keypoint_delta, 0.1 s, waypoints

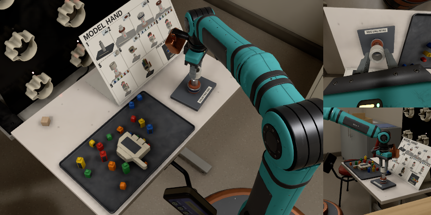R 112 963 856, 0 100 0, -44 0 -90, 41. Camera 1089, -1 81 58, 100 1 0

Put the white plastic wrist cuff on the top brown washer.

R500508500497500493503500507
